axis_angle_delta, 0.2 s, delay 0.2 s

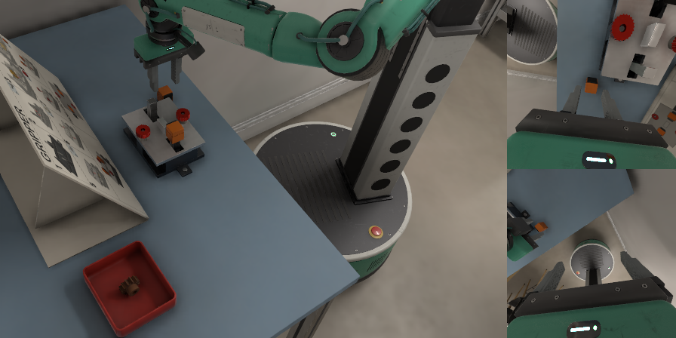R 495 -81 217, 0 0 -100, 0 -100 0, 110. L 568 99 60, 0 0 -100, 93 36 0, 40. Base. Camera 692 951 889, -24 -57 -79, -96 24 12

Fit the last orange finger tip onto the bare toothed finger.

right position: 0.0 0.0 0.0; rotation: 0.17 -0.98 0.08 0.1
left position: 0.0 0.1 -0.7; rotation: 0.23 -0.94 0.23 0.1
base: 0.0 0.0 0.0
